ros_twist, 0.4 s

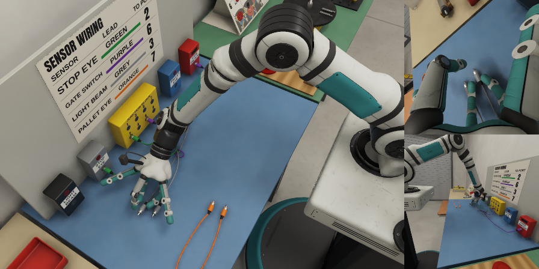R 569 362 44, -1 76 -65, 1 -65 -76, 42, tips 0 -29 147, 113 -37 129, 17 23 147, -17 24 147, -113 -37 129. Base. Camera 207 618 958, 30 -49 -82, -86 -51 -1

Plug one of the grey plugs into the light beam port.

twist: {linear: {x: -0.001, y: 0.005, z: -0.024}, angular: {x: 0.00, y: 0.00, z: -0.02}}
gripper: {position: 0.042}
thumb: {thumb_x: 0.000, thumb_y: 0.000, thumb_z: 0.000}
index: {index_x: 0.000, index_y: 0.000, index_z: 0.000}
middle: {middle_x: 0.000, middle_y: 0.000, middle_z: 0.000}
ring: {ring_x: 0.000, ring_y: 0.000, ring_z: 0.000}
little: {little_x: 0.000, little_y: 0.000, little_z: 0.000}
cmd_vel: {linear: {x: 0.000, y: 0.000}, angular: {z: 0.000}}
